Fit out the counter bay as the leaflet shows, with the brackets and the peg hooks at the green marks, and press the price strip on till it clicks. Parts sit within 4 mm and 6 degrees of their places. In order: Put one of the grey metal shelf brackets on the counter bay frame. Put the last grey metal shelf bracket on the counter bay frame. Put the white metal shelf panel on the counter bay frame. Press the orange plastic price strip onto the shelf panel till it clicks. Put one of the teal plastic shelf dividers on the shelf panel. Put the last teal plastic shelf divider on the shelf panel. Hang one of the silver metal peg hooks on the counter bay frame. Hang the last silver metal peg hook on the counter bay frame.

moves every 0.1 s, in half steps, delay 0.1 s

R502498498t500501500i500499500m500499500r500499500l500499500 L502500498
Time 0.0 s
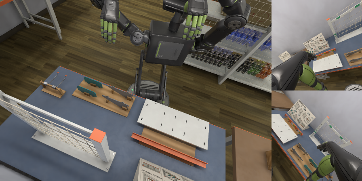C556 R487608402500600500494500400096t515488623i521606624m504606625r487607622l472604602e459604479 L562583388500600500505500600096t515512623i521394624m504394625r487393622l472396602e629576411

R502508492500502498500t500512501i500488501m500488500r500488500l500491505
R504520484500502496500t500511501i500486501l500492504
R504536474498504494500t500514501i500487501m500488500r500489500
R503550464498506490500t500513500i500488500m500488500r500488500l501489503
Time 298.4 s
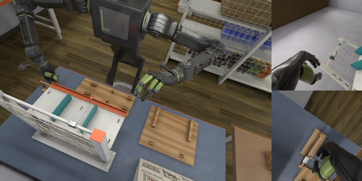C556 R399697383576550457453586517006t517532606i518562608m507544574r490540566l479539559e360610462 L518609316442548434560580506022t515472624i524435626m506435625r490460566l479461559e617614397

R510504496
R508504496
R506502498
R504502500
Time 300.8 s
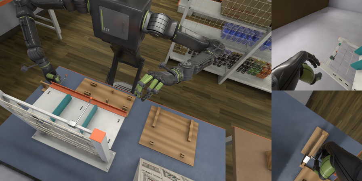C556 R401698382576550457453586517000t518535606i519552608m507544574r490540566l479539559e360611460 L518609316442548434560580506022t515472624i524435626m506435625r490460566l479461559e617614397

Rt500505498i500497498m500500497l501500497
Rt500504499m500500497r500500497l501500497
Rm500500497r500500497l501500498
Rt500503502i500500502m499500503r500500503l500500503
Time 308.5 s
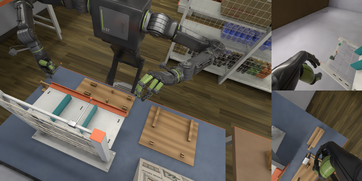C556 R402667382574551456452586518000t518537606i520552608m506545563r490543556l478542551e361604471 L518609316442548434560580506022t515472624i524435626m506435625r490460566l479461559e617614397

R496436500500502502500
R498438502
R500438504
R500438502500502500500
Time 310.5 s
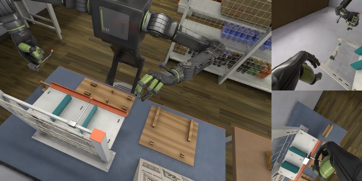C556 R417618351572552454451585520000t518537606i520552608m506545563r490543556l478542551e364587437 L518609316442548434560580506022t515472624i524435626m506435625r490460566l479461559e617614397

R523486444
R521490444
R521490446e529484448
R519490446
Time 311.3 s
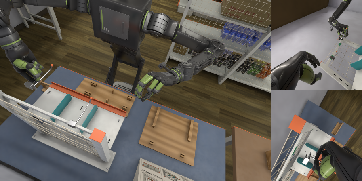C556 R426613324572552454451585520000t518537606i520552608m506545563r490543556l478542551e379582411 L518609316442548434559580506022t515472624i524435626m506435625r490460566l479461559e617614397

R499496452
R497498466
R496498478
R498498490
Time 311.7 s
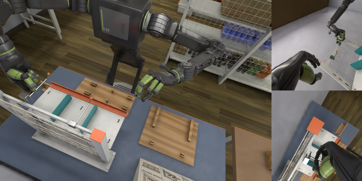C556 R426613316572552454451585520000t518537606i520552608m506545563r490543556l478542551e383582405 L518609315442548434559580506022t515472624i524435626m506435625r490460566l479461559e617614397

hold
hold
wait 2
R498498504
R496498504
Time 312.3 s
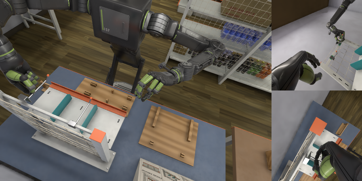C556 R426613315572552454451585520000t518537606i520552608m506545563r490543556l478542551e385582404 L518609316442548434559580506022t515472624i524435626m506435625r490460566l479461559e617614397

Rt501504498
hold
hold
hold
R498498504500500498500
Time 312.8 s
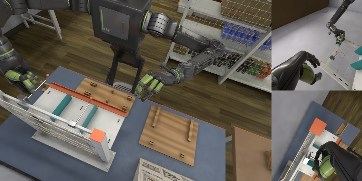C556 R426613315572552454451585520000t518537606i520552608m506545563r490543556l478542551e384582404 L518609316442548434559580506022t515472624i524435626m506435625r490460566l479461559e617614397

R498500502500500496500
R496500502500500494500
R494502500500500492500
R494502500500500492500
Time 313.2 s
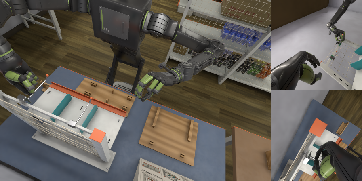C556 R426614314574550454454587520000t518537606i520552608m506545563r490543556l478542551e384583404 L518609316442548434559580506022t515472624i524435626m506435625r490460566l479461559e617614397

R494500500500500492500
R494500500500502492500
R496500500500502492500
R498500500500500494500
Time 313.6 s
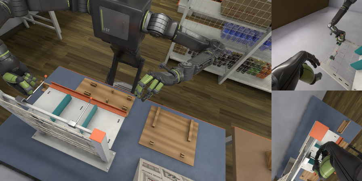C556 R425614314576545453460589521000t518537606i520552608m506545563r490543556l478542551e384585404 L518609316442548434559580506022t515472624i524435626m506435625r490460566l479461559e617614397

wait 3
R498498504
hold
R498498502
hold
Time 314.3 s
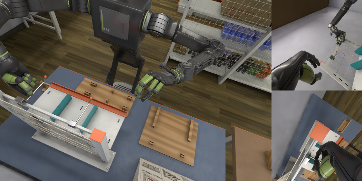C556 R425615313577544454461590521000t518537606i520552608m506545563r490543556l478542551e384586404 L518609316442548434559580506022t515472624i524435626m506435625r490460566l479461559e617614397

R500500500
hold
R498498504
hold
hold
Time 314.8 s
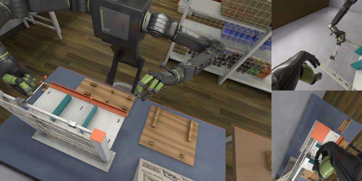C556 R425615313577544454461590521000t518537606i520552608m506545563r490543556l478542551e384586404 L518609316442548434559580506022t515472624i524435626m506435625r490460566l479461559e617614397

hold
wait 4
R500500502
R500502502
R498504502
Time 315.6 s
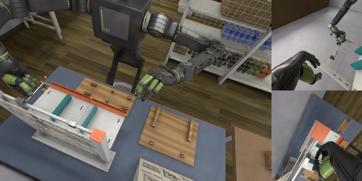C556 R425615313577544454461590521000t518537606i520552608m506545563r490543556l478542551e384586404 L518609316442548434559580506022t515472624i524435626m506435625r490460566l479461559e617614397

R498504504
R498504504
R498506502
R498504502
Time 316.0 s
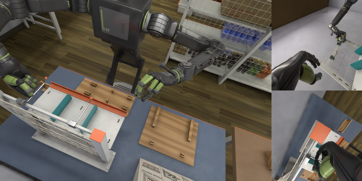C556 R425617313577544454461590521000t518537606i520552608m506545563r490543556l478542551e383587404 L518609316442548434559580506022t515472624i524435626m506435625r490460566l479461559e617614397

R498504502
R498504502
hold
hold
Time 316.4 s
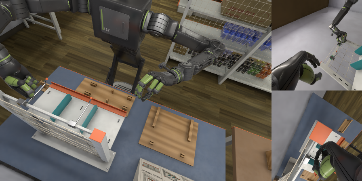C556 R425617313577544454461590521000t518537606i520552608m506545563r490543556l478542551e383588404 L518609316442548434559580506022t515472624i524435626m506435625r490460566l479461559e617614397

hold
R498500502
R498502504
R500504504
R500504504
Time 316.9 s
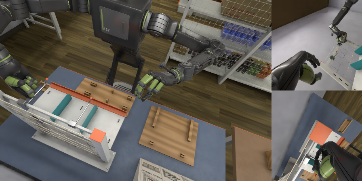C556 R425618313577544454461590521000t518537606i520552608m506545563r490543556l478542551e383588404 L518609316442548434559580506022t515472624i524435626m506435625r490460566l479461559e617614397

R500502506
R500502506
hold
R500502504
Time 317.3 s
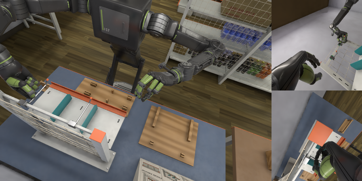C556 R425619313577544454461590521000t518537606i520552608m506545563r490543556l478542551e383588404 L518609316442548434559580506022t515472624i524435626m506435625r490460566l479461559e617614397

R500502504
R500502504
R502502504
R500498504
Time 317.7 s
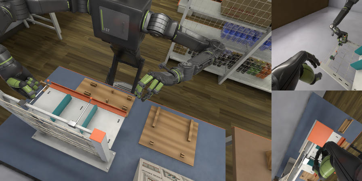C556 R425620313577544454461590521000t519537606i520552608m506545563r490543556l478542551e383589404 L518609316442548434559580506022t515472624i524435626m506435625r490460566l479461559e617614397

hold
hold
hold
hold
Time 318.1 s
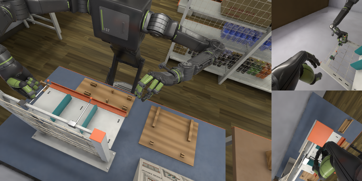C556 R425620313577544454461590521000t519537606i520552608m506545563r490543556l478542551e383589404 L518609316442548434559580506022t515472624i524435626m506435625r490460566l479461559e617614397

hold
R500498504t501504498
Rt500502499i500498498
Rt500499500i500501500
R500498504t500497500i500503500
Rt500495501i500505500
Rt499494500i499509500m500499503r500498502l500499502
Rt499498500m500500506r500499504l500499503
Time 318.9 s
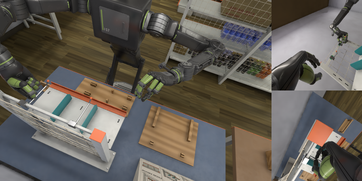C556 R425620313577544454461590521002t519533607i520556607m506545563r490543556l478542551e383589404 L518609316442548434559580506022t515472624i524435626m506435625r490460566l479461559e617614397

Ri498505501m500500506r500498507l501497504
Ri499502500m500500506l501499505
Rm500499505r500500504
Rr500500502l500500503
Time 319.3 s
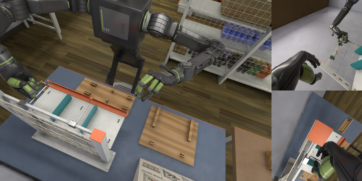C556 R425620313577544454461590521006t518532606i518562608m506544570r490541562l479539555e383589404 L518609316442548434559580506022t515472624i524435626m506435625r490460566l479461559e617614397

Rm500500502r500500502
Rl500500502
Rm500500501
R498496504m500500501r500499501
R494496506
R490494508
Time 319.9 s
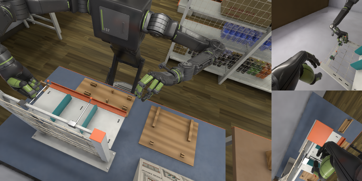C556 R425620313577544454461590521006t518532606i518562608m506543574r490541565l478539559e383589404 L518609316442548434559580506022t515472624i524435626m506435625r490460566l479461559e617614397

R486490510
R484488512
R480486516
R482488520
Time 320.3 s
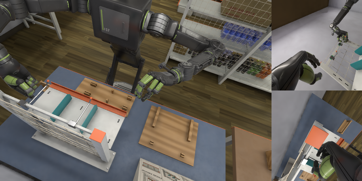C556 R422618315577544454461590521006t518532606i518562607m506543574r490540566l478539559e381588407 L518609316442548434559580506022t515472624i524435626m506435625r490460566l479461559e617614397

R488490522
R492492530
R491490542
R487486552
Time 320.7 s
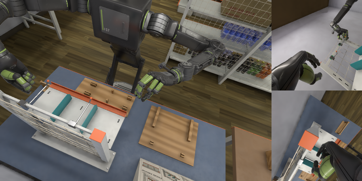C556 R420616319577544454461590521006t518532606i518562607m506543574r490540566l478539559e378588410 L518609316442548434559580506022t515472624i524435626m506435625r490460566l479461559e617614397

R485486558
R485488562
R487490562
R489490562
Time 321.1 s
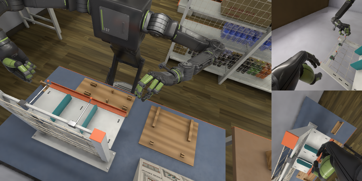C556 R417614331577544453461590521006t518532606i518562607m506543574r490540566l478539559e371588420 L518609316442548434559580506022t515472624i524435626m506435625r490460566l479461559e617614397

R489490564e477496550
R487490564e479496552
R485492564e481500552
R483494564
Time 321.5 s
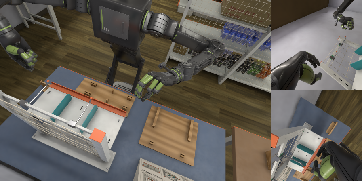C556 R415612344577544453461590521006t518532606i518562607m506543574r490540566l478539559e366588432 L518609316442548434559580506022t515472624i524435626m506435625r490460566l479461559e617614397

R483498562
R485500560
R485500558
R483498556
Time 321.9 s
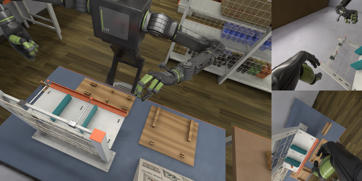C556 R411612359577544453461590521006t518532606i518562607m506543574r490540566l478539559e361590447 L518609316442548434559580506022t515472624i524435626m506435625r490460566l479461559e617614397

R483496552
R487496544
R492498532
R496498518
